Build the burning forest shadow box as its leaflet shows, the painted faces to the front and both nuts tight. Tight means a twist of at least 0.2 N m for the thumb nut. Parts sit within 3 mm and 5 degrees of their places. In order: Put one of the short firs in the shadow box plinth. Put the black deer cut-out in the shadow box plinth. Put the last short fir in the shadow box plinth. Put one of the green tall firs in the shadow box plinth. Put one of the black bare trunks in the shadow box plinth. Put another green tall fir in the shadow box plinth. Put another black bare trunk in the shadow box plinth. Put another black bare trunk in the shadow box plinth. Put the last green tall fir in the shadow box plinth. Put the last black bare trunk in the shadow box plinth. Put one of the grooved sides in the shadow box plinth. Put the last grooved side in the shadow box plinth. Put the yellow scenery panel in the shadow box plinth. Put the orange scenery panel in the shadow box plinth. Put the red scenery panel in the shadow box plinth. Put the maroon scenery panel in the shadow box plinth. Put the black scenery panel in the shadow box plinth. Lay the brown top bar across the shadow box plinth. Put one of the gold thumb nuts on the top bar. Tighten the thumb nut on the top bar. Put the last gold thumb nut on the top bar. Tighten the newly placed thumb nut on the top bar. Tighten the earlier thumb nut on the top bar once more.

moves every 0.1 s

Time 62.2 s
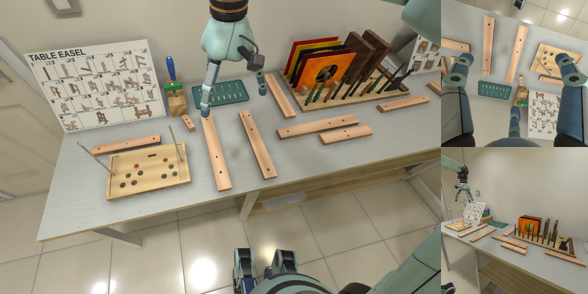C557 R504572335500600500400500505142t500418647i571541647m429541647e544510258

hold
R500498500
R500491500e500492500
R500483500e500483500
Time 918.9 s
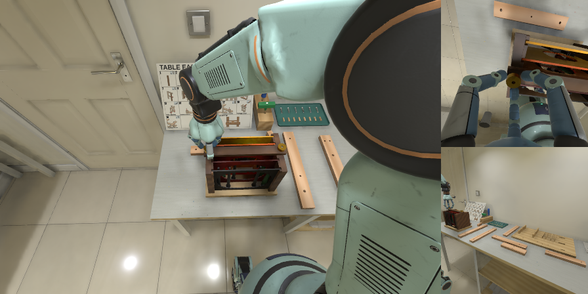C557 R491627332500600500594501467029t500476647i519511646m480511647e533515273

Rm500501500
hold
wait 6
R500500500500497500500
R500500500500486500500
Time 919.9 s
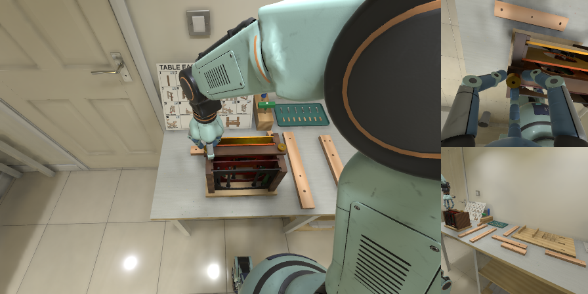C557 R491627332500600500596500471031t500476647i520512646m480512647e533515273

R500500500500475500500
R499500500500470500500
R499500500500469500500
R500500500500469500500
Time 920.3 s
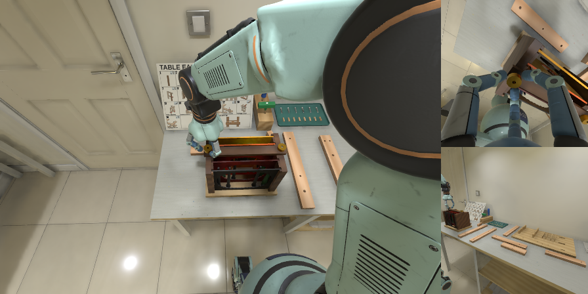C557 R491627332500600500599500515031t500476647i520512646m480512647e533516273

R500500500500469500500
R500500500500470500500
R500500500500470500500
R500500500500470500500
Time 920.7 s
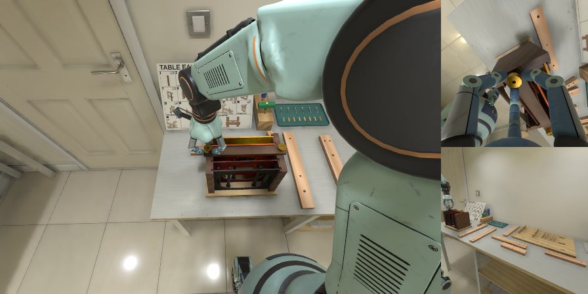C557 R491627332500600500582500558031t500476647i520512646m480512647e533516273

R500500501500469500500
R499500501500469500500
R500500500500469500500
R500500500500470500500
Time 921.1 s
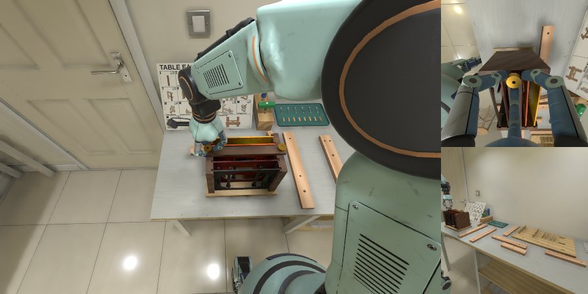C557 R491627332500600500547500588031t500476647i520512646m480512647e532516273

R500500500500469500500
R500500500500469500500
R500500499500469500500
R501500500500470500500
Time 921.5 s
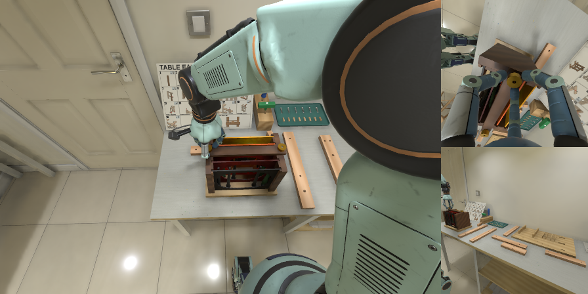C557 R491627332500600500508500600031t500476647i520512646m480512647e532516273

R501500500500469500500
R500500500500469499500
R499500500500470499500
R499500500500469500500
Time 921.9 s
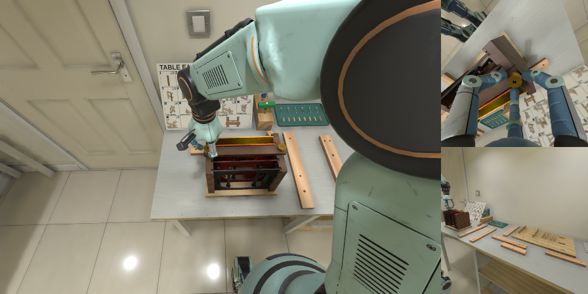C557 R491627332501600500457500590031t500476647i520512646m480512647e532516273

R500500500500469500500
R501500500500469500500
R500500499500469500500
R500500500500470500500
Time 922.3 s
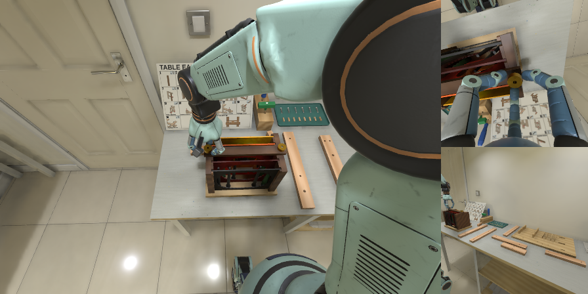C557 R491627332500600500425500566031t500476647i520512646m480512647e532516273

R500500500500470500500
R500500500500472500500
R500500500500484500500
hold
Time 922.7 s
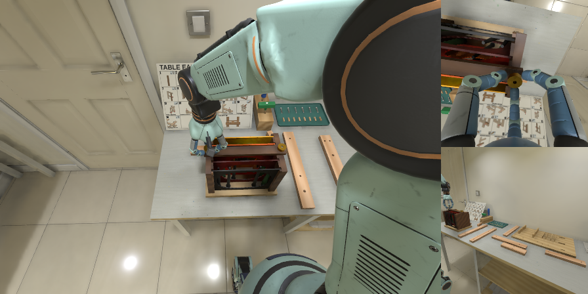C557 R491627332500600500406500534031t500476647i520512646m480512647e532516273

R500500500500499500500
hold
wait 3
Rt500505500i496497500m504497500
hold
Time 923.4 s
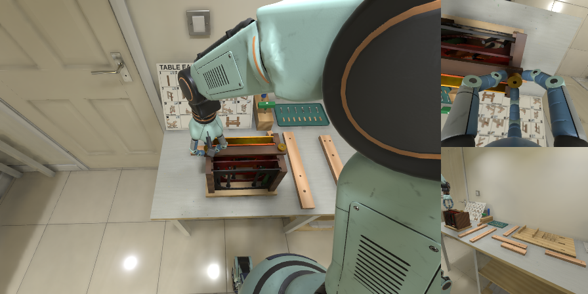C557 R491627332500600500406500533030t500477647i520512646m480512647e532516273

Rt500505500m504497500
Rt500505500i500500499m501500500
R500500501t500502500i497498499m503498499
Rt500504498i493496497m507496497
Rt500506496i490494496m510494495
hold
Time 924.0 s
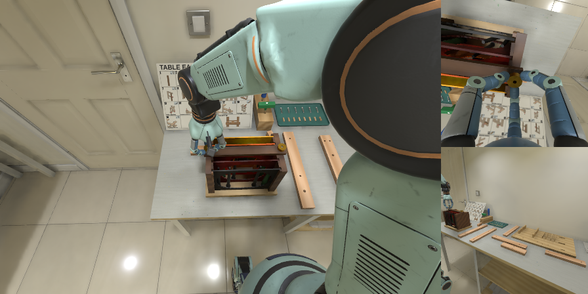C557 R491627332500600500406500533022t500482647i517510647m484510647e532516273

R500500500t500506497m508495496
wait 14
R500500500500504500500
R500500500500518500500
R500500500500533500500
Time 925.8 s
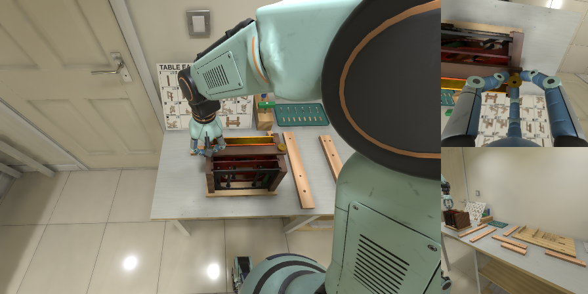C557 R491627332500600500410500544021t500481646i517509646m484509646e532516273

R500500500500539500500
R500500500500539500500
R500500500500539500500
R500500500500539500500
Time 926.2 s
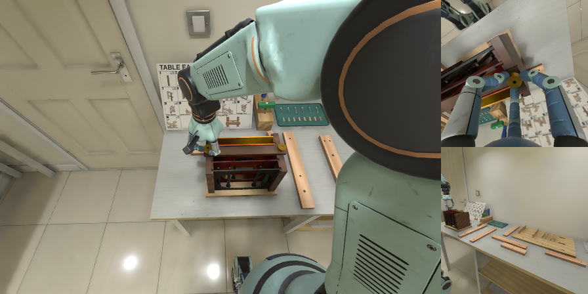C557 R491627332500600500444500583021t500481646i517509646m484509646e532516273

R500500500500539500500
R500500500500540500500
R500500501500540500500i491497496
R500500501500539500500
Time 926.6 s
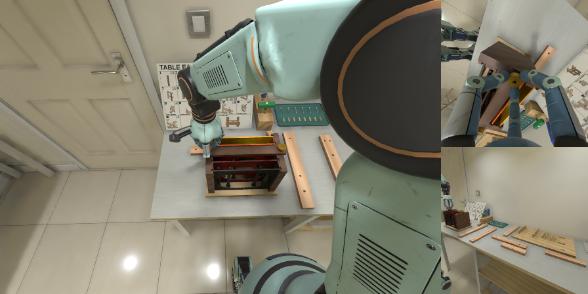C557 R491627332500600500500500600021t500481646i517509646m484509646e532516273

R500499500500540501500
R500499500500540501500
R500500500500540500500
R500500500500540500500
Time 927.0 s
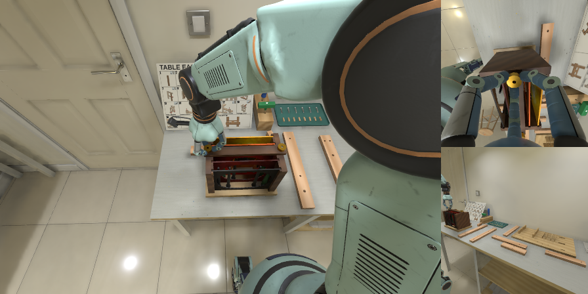C557 R491627332500600500563500578021t500481646i516509646m484509646e532516273

R500500500500539500500
R500500500500540500500
R500500500500539500500
R500499500500539500500
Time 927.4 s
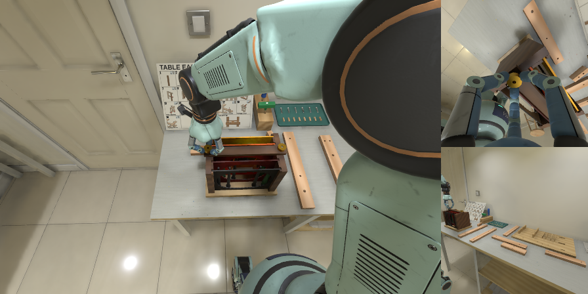C557 R491627331500600500595500530021t500481646i516509646m484509646e532516273

R500499500500540500500
R500500501500540500500
R500500500500537500500
R500500500500522500500
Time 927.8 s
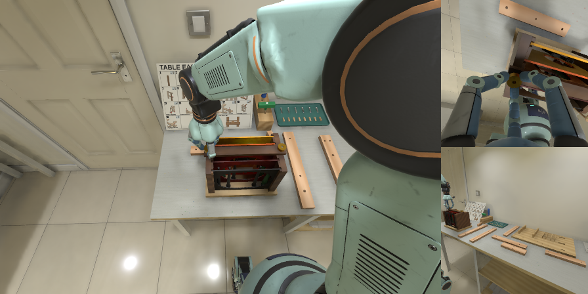C557 R491627331500600500598500479021t500481646i516510646m484509646e533516273

Ri493496497m508494496
Rt500506498i494496498m506495497
R500499501500500500500t500505498i496497498m505496497
R500500500t500503499i497498499m504497498
Rt500501499i499499499m501499499
Rt500499500i501501500m499501500
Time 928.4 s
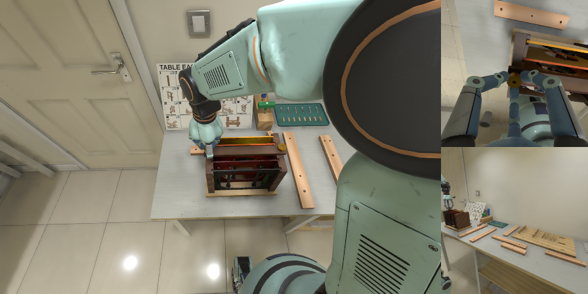C557 R491627331499600500594500467024t500480646i517510646m483510647e532516273

Rt500497500i503502500m497502500
Rt500497500
hold
hold
Rm499501500
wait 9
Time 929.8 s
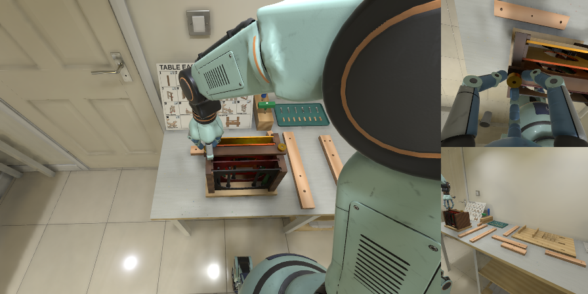C557 R491627331499600500594500467030t500477646i520512647m480512647e533516273

R500500500500497500500
R500500500500486500500
R500500500500475500500
R500500501500470500500
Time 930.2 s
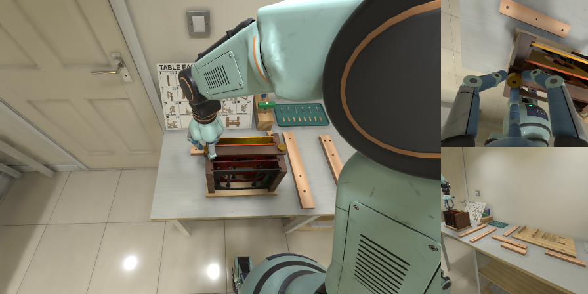C557 R491627331500600500598500480030t500477646i520512647m480512647e532516273

R500500501500469500500
R500500500500469500500
R500500500500469500500
R500500500500470500500
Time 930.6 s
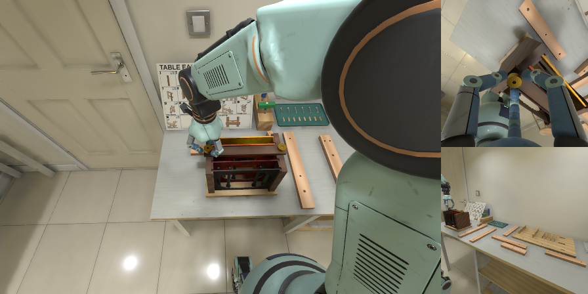C557 R491627332500600500595500532030t500477646i520512647m480512647e532516273

R500500500500469500500
R500500500500469500500
R500500500500469500500
R500500500500469500500
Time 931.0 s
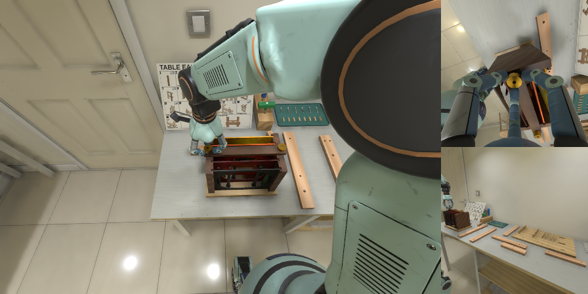C557 R491628332500600500570500572030t500477646i520512647m480512647e532516273

R500500500500470500500
R500500500500470500500
R500500500500470500500
R500500500500469500500
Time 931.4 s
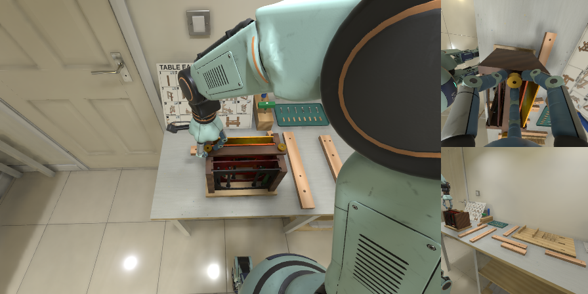C557 R491628332500600500531500595030t500477646i520512647m480512647e532516273

R500500500500469500500
R499500500500469500500
R499500500500469500500
R500500501500469500500
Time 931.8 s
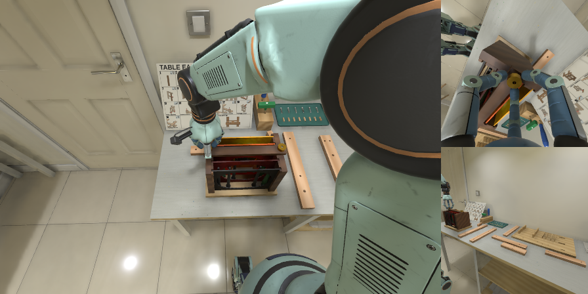C557 R491628332500600500484500599030t500477646i520512647m480512647e532516273

R501500501500470500500
R501500500500469500500
R500500500500469499500
R500500500500469499500
